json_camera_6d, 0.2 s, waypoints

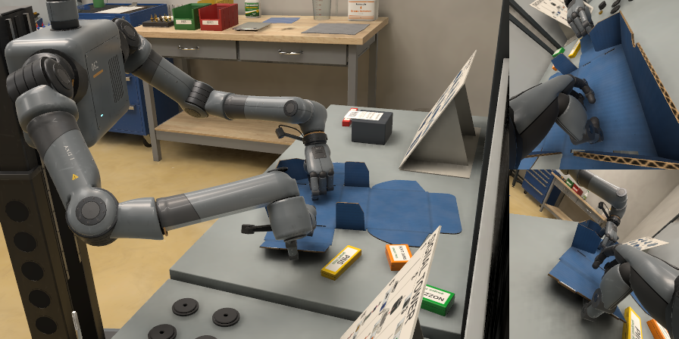R 94 159 1241, 12 72 69, 20 -70 69, 37, tips 17 10 114, 27 82 115, 6 44 75, -13 40 66. L 162 71 1485, 6 91 40, -15 -39 91, 15, tips 16 -24 105, 26 -68 107, 6 -44 73, -13 -41 66. Base. Camera 1477, -5 -91 -41
{"right": {"position": [0.094, 0.159, 1.241], "rotation": [-0.972, -0.052, 0.230, 0.200, -0.696, 0.689], "gripper": 0.037, "thumb": [0.017, 0.010, 0.114], "index": [0.027, 0.082, 0.115], "middle": [0.006, 0.044, 0.075], "ring": [-0.013, 0.040, 0.066]}, "left": {"position": [0.162, 0.071, 1.485], "rotation": [-0.986, 0.115, -0.118, -0.154, -0.391, 0.907], "gripper": 0.015, "thumb": [0.016, -0.024, 0.105], "index": [0.026, -0.068, 0.107], "middle": [0.006, -0.044, 0.073], "ring": [-0.013, -0.041, 0.066]}, "base": [0.000, 0.000, 0.000]}

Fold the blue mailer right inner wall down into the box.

{"right": {"position": [0.098, 0.114, 1.238], "rotation": [-0.970, -0.062, 0.237, 0.212, -0.695, 0.687], "gripper": 0.036, "thumb": [0.018, 0.010, 0.113], "index": [0.027, 0.082, 0.115], "middle": [0.006, 0.044, 0.075], "ring": [-0.013, 0.040, 0.066]}, "left": {"position": [0.160, 0.084, 1.492], "rotation": [-0.987, 0.110, -0.120, -0.154, -0.393, 0.907], "gripper": 0.017, "thumb": [0.017, -0.023, 0.108], "index": [0.026, -0.069, 0.108], "middle": [0.006, -0.044, 0.071], "ring": [-0.013, -0.040, 0.065]}, "base": [0.000, 0.000, 0.001]}
